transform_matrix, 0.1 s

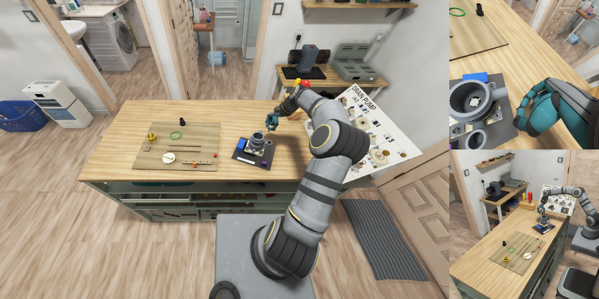R 553 -61 122, -40 14 -91, 89 28 -35, 0, tips 15 29 90, 16 45 92, 6 37 58. Base. Head 0 53. Camera 14 158 676, 60 0 -80, 0 -100 0
matrix: -0.202 0.894 -0.401 0.553 0.950 0.278 0.141 -0.061 0.238 -0.352 -0.905 0.122; gripper: 0.000; thumb: 0.015 0.029 0.090; index: 0.016 0.045 0.092; middle: 0.006 0.037 0.058
base: 0.000 0.000 0.000
head: -0.001 0.924

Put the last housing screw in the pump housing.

matrix: -0.205 0.889 -0.410 0.530 0.949 0.283 0.139 -0.058 0.240 -0.361 -0.901 0.107; thumb: 0.015 0.031 0.090; index: 0.016 0.043 0.091
head: 0.001 0.924
